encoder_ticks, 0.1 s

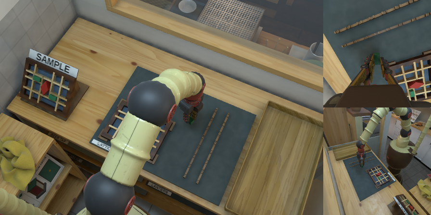R joints -9 25 32 88 0 35 106, 612 88 85, 1 0 -100, -99 13 -1, 18. Torso joints 255. Camera 77 -187 1352, 35 28 -89, 59 -81 -2
1949,2330,2411,3045,2043,2444,3257,18,255

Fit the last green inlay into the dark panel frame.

1901,2256,2428,3116,2018,2424,3276,0,255
